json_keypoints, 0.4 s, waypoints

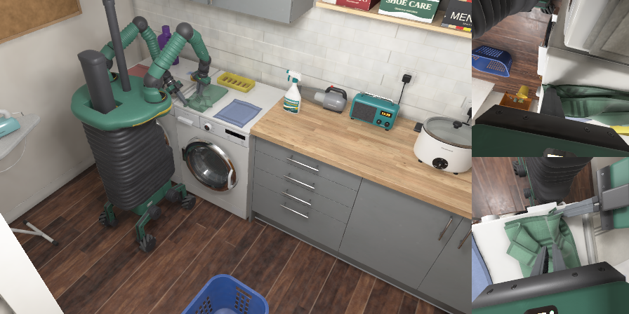R 448 -200 932, 0 25 -97, 0 97 25, 11. L 372 -138 873, 1 -68 -73, 100 1 0, 0. Base. Camera -1198 -1541 2205, 64 40 -66, 54 -84 1
{"right": {"points": [447.4, -230.6, 1048.5, 447.6, -215.7, 928.4, 447.6, -185.3, 936.3]}, "left": {"points": [370.9, -56.2, 960.3, 381.7, -138.1, 872.7, 361.7, -138.2, 872.7]}, "base": [0.0, 0.0, 0.000]}

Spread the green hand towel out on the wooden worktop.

{"right": {"points": [433.0, -214.3, 1046.6, 433.3, -228.5, 919.9, 433.2, -144.8, 939.7]}, "left": {"points": [371.7, -51.4, 953.7, 382.0, -137.4, 870.0, 362.0, -137.5, 870.1]}, "base": [0.0, 0.2, 0.000]}
